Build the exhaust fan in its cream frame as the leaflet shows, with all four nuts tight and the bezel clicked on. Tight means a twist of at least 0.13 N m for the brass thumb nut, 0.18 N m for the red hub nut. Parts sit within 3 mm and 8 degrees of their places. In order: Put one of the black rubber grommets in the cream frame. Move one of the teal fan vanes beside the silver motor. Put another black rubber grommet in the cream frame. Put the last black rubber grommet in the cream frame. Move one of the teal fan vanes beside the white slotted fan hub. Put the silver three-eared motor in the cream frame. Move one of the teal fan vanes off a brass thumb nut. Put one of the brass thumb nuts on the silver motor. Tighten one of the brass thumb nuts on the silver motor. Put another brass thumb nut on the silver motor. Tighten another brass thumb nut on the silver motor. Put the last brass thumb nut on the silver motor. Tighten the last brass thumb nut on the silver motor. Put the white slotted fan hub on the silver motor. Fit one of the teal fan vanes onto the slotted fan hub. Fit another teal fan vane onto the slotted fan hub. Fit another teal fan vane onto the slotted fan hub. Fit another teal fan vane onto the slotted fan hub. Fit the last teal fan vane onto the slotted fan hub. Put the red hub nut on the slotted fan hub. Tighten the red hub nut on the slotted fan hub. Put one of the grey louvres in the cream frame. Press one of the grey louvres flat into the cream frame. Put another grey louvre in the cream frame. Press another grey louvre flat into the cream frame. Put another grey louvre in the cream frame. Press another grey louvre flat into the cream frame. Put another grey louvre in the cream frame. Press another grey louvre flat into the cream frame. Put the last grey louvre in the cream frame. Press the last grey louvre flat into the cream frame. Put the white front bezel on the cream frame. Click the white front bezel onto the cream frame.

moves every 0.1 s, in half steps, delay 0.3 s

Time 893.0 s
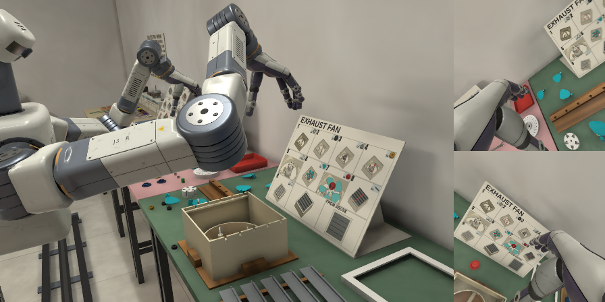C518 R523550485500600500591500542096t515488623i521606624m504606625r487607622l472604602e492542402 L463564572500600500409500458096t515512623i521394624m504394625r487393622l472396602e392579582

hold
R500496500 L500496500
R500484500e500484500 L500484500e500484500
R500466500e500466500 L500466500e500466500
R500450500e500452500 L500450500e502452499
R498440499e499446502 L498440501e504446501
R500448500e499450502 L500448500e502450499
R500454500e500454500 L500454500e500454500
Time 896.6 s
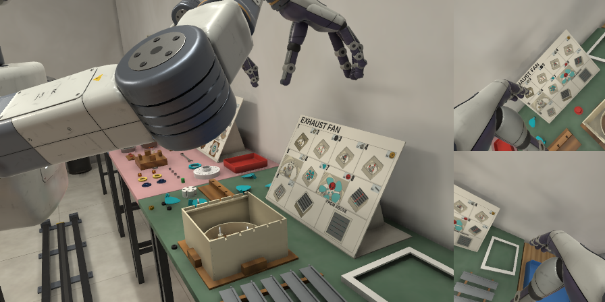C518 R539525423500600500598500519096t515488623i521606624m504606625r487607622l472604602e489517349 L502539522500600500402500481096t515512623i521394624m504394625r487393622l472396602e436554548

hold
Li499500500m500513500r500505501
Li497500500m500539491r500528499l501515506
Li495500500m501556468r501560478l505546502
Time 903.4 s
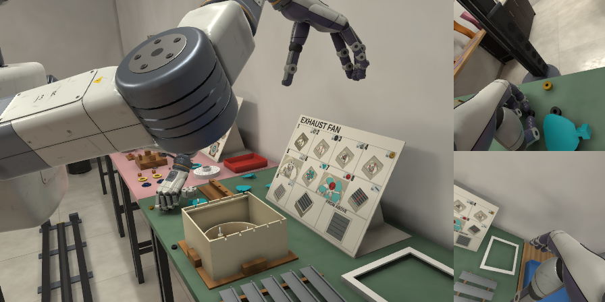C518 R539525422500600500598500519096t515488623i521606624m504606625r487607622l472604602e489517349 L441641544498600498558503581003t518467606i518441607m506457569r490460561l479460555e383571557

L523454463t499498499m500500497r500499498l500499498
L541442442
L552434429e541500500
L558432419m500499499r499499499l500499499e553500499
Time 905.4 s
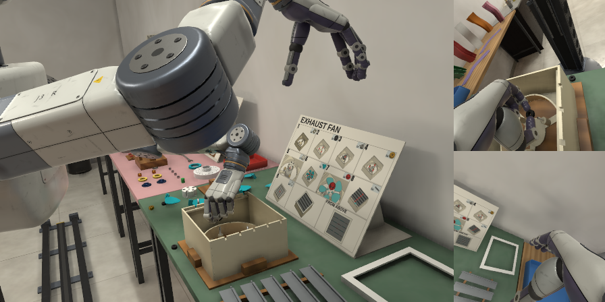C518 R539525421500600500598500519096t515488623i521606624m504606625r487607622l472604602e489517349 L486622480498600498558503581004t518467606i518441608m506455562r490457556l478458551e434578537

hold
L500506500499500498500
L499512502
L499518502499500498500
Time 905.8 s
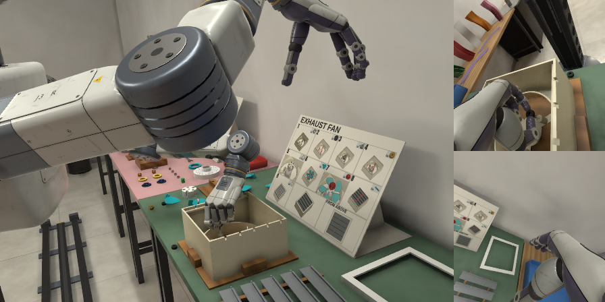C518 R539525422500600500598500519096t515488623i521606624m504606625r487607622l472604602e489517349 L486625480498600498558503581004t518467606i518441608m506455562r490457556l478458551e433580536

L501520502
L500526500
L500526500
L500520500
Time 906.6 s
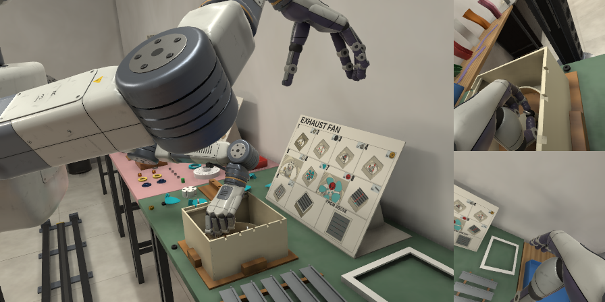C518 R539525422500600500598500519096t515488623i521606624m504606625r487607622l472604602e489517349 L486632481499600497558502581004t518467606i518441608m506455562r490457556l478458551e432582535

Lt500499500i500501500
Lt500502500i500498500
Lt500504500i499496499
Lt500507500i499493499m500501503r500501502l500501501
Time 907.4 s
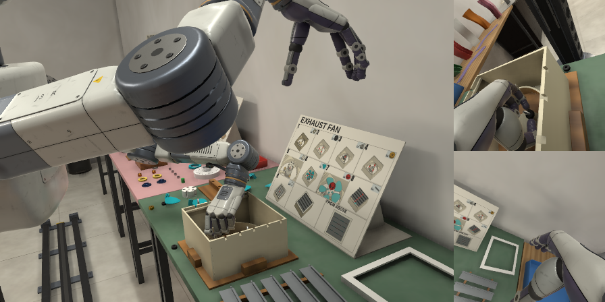C518 R539525422500600500598500519096t515488623i521606624m504606625r487607622l472604602e489517349 L486632481499600498558502581012t518472606i518436607m506455564r490457557l478459551e432582535

Lm500501505r500500503l500500503
L500488500r500499503
L500468500m500500501r500500502l500500503
L500442500r500500502
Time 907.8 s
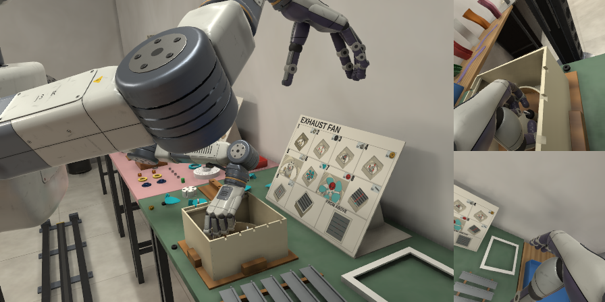C518 R539525422500600500598500519096t515488623i521606624m504606625r487607622l472604602e489517349 L486632481500600497558502581014t518473606i518433608m506456572r490459562l478461556e432582535

L500422500500498500500r500501501
L491412515501484498500r500501501l501500501
L477416539503460495500r500501501
L465436563505436495500
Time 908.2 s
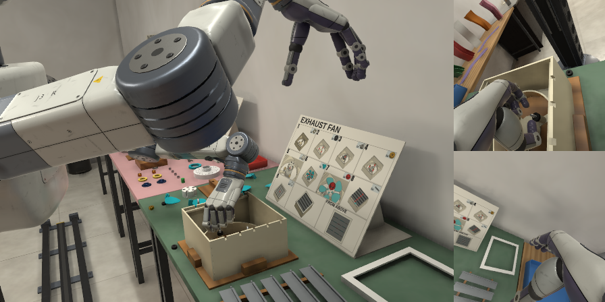C518 R539525422500600500598500519096t515488623i521606624m504606625r487607622l472604602e489517349 L486625480500600498558502581014t518473606i518433608m506456574r490459565l478461559e432581536

L456462578509422494500e384458586
L453482580509418496500
L453492580511416495500
L454496578512414497500
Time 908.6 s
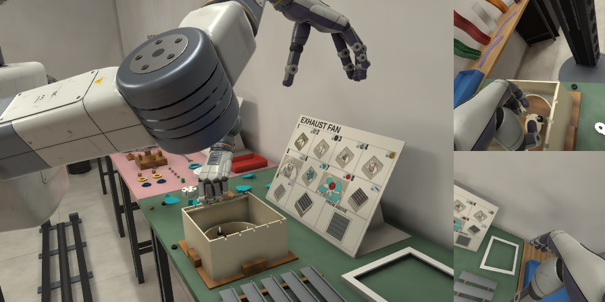C518 R539525421500600500598500519096t515488623i521606624m504606625r487607622l472604602e489517349 L481610489503600501531498595014t518473606i518433608m506456574r490460566l479461560e424575546

L456496578512414499500
L457496579512416499500
L457500581513416501500
L457504581511416503500
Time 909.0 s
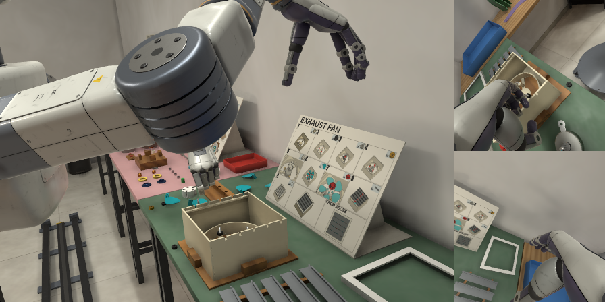C518 R539525422500600500598500519096t515488623i521606624m504606625r487607622l472604602e489517348 L472608505502599511474490596014t518473606i518433608m506456574r490460566l479461560e399564560

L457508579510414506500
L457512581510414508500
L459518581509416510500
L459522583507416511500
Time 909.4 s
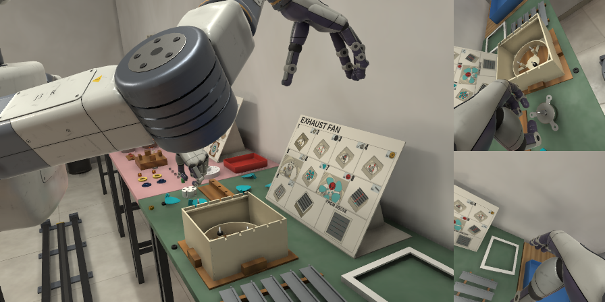C518 R539525422500600500598500519096t515488623i521606624m504606625r487607622l472604602e489517348 L463608521493598518426482565014t518473606i518433608m506456574r490460566l479461560e380544566

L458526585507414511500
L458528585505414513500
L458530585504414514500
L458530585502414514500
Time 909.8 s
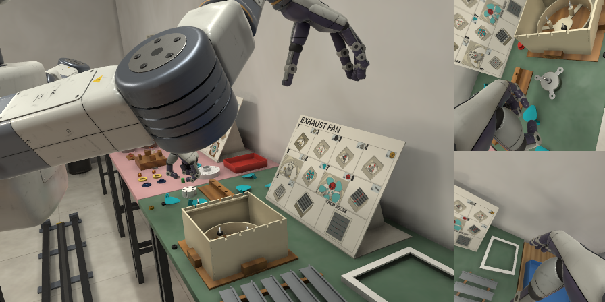C518 R539525421500600500598500519096t515488623i521606624m504606625r487607622l472604602e489517348 L454612537476596514404474514014t518473606i518433608m506456574r490460566l479461560e374528565

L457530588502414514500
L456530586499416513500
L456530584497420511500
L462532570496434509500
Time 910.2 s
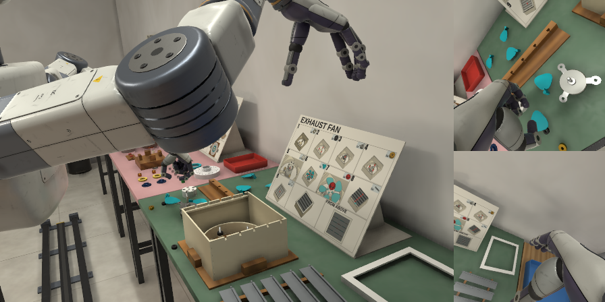C518 R539525422500600500598500519096t515488623i521606624m504606625r487607622l472604602e489517349 L445618553464593498415466459014t518473606i518433608m506456574r490460566l479461560e372523565

L476536543498458507500
L490532519499480504500
L498520507
hold
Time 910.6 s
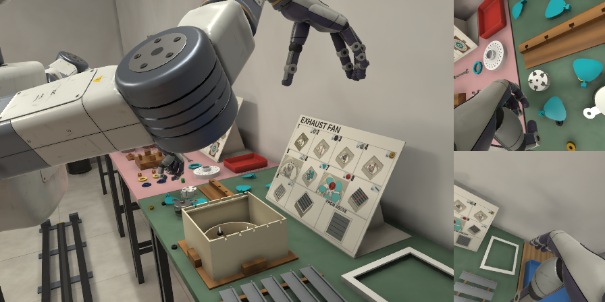C518 R539525422500600500598500519096t515488623i521606624m504606625r487607622l472604602e489517349 L437624567463590477448460425014t518473606i518433608m506456574r490460566l479461560e372523565

L500500500502500499500
hold
hold
L498518499494498502500
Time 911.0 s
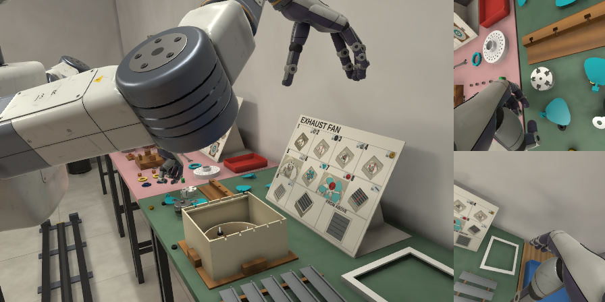C518 R539525422500600500598500519096t515488623i521606624m504606625r487607622l472604602e489517349 L437627569463590475452459422014t518473606i518433608m506456574r490460566l479461560e373527565

L493538496491496504500
L490550494
L492546494
L494534493
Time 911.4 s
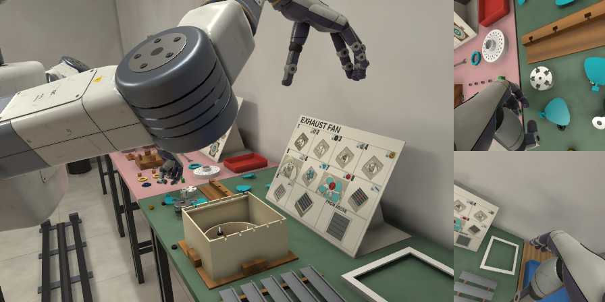C518 R539525421500600500598500519096t515488623i521606624m504606625r487607622l472604602e489517349 L436629569463589473453457422014t518473606i518433608m506456574r490460566l479461560e373527565

L495524495
hold
hold
L498504499i499500500
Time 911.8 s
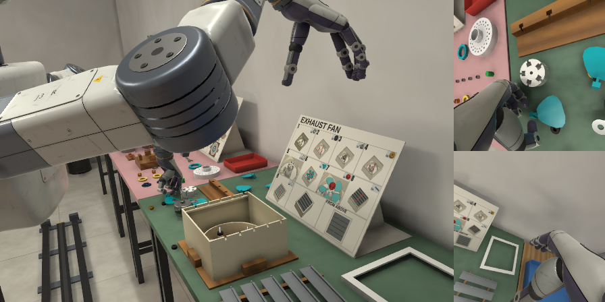C518 R539525422500600500598500519096t515488623i521606624m504606625r487607622l472604602e489517349 L435637567462588471455455423014t518473606i518433608m506456574r490460566l479461560e375533566

hold
hold
Lt500495500i501505500
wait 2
L500502500t500498500i500505500
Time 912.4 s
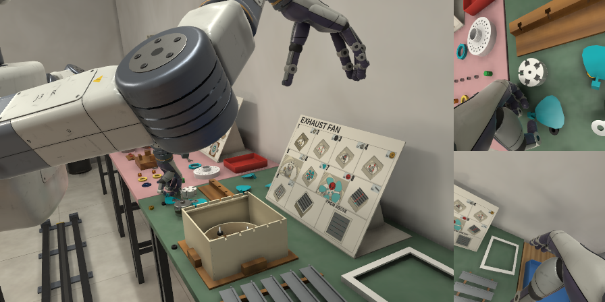C518 R539525421500600500598500519096t515488623i521606624m504606625r487607622l472604602e489517349 L435638567463588472454456423013t518473606i517434607m506456574r490460566l479461560e375534566

Lt500498500
Lt500498500i501504501
Lt500497500i501505501
Lt500497500i501505500
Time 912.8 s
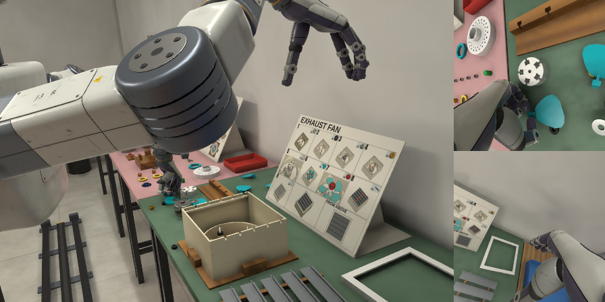C518 R539525422500600500598500519096t515488623i521606624m504606625r487607622l472604602e489517349 L434638567462588471455456423006t518468606i518439607m506456574r490460566l479461560e375534566

Lt500501499i500501499
Lt500498498i500502497m500500499r500500499l500500499
Lt500496497i500504497m500500497r500500497l500500497
hold
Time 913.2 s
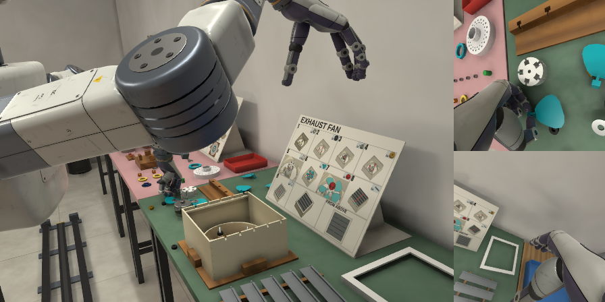C518 R539525422500600500598500519096t515488623i521606624m504606625r487607622l472604602e489517349 L434638567462588471455455423001t518466607i519444609m506456574r490460566l479461560e375534566

Lm500500497r500500497l501500497
Lt501496499i501505498m500500497r500500497l501499497
Lm500500497
Lt500496499m500500497r500500497l500500498
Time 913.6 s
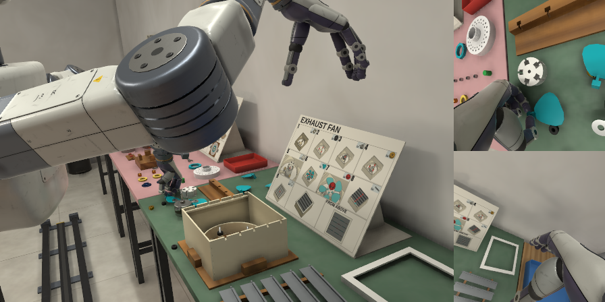C518 R539525422500600500598500519096t515488623i521606624m504606625r487607622l472604602e489517349 L435638567462588471455455423000t518465605i519445608m507456572r490460564l479461557e375534566

Lm500500497r500500497l500500498
L500498500
L500492500m500500497r500499498l500499498
L501482498
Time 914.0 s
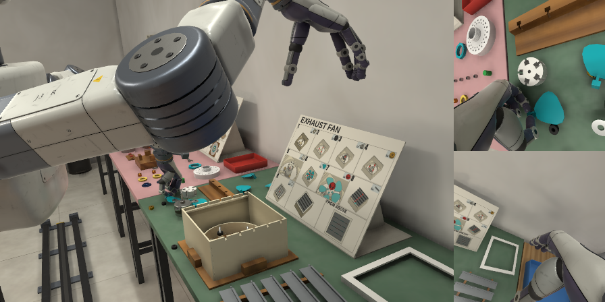C518 R539525422500600500598500519096t515488623i521606624m504606625r487607622l472604602e489517349 L435638567462588471455455423000t518465606i519445608m507456568r490460560l479460554e375534566

L503472489502504499500
L507468471504508499500m500499498r499499499l500499499
L513476445507516496500
L518486419511522495500
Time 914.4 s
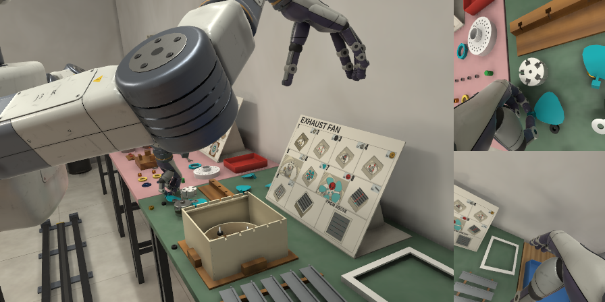C518 R539525422500600500598500519096t515488623i521606624m504606625r487607622l472604602e489517349 L435637567462588471455455423000t518465606i519445608m507456565r490459558l479460552e375533566

L523494405511526495500r500499499
L522500408511526495500
L515510432509520496500
L508518459505512497500
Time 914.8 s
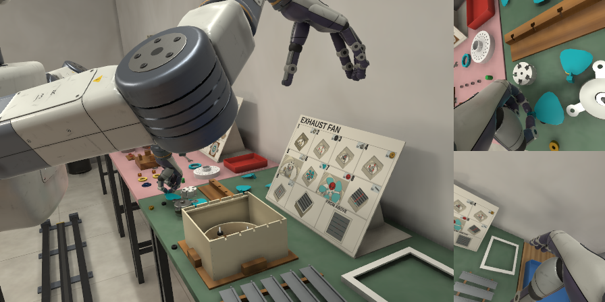C518 R539525422500600500598500519096t515488623i521606624m504606625r487607622l472604602e489517349 L437632558462590479447460425000t518465606i519445608m507455563r490458557l478458551e374532566

R500500500 L504516483
L500510494
hold
hold
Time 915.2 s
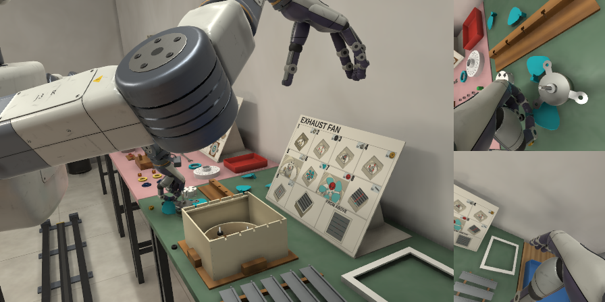C518 R539525422500600500598500519096t515488623i521606624m504606625r487607622l472604602e489517349 L440633545463592491436467431000t517465606i519445608m507455563r490458556l478458551e376540566

hold
L502502499499496496500
L502504499496492493500
L502506499494490491500
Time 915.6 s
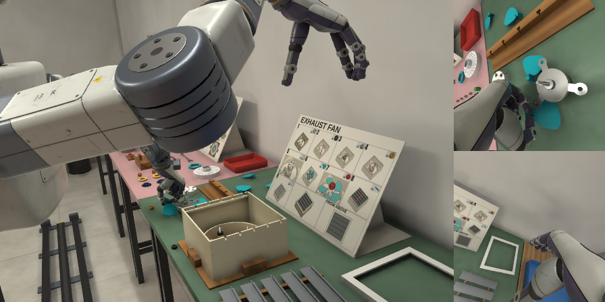C518 R539525422500600500598500519096t515488623i521606624m504606625r487607622l472604602e489517349 L440634544463592490435467431000t516465606i519445608m507455563r490458556l478458551e377541565

L502506499493490489500
L500506500495490489500
L499506498495490489500
L501506498495490489500
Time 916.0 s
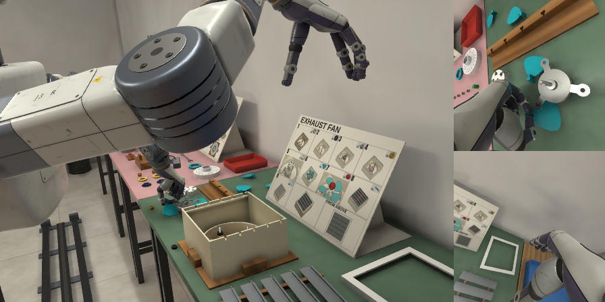C518 R539525422500600500598500519096t515488623i521606624m504606625r487607622l472604602e489517348 L441635544468594486437468429000t516465606i519445608m507455563r490458556l478458551e376540566

L502504499495490489500
L500504500495490489500t503496498r500499500
L500506500495490489500
L502506499495490489500
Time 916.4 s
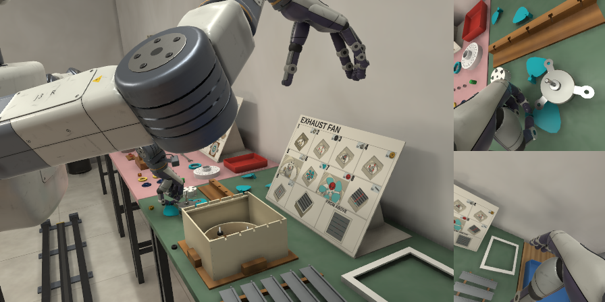C518 R539525421500600500598500519096t515488623i521606624m504606625r487607622l472604602e489517348 L441636543475595481439470427000t516465606i519445608m507455563r490458556l478458551e375537566

L502506499497490488500t502497499
L500504500497488488500t500498500i500502499m500500502r500500501l500500501
L499504498497490488500t500499500m500501503r500501502l500501502
L501506498495490489500m500501504r500501503
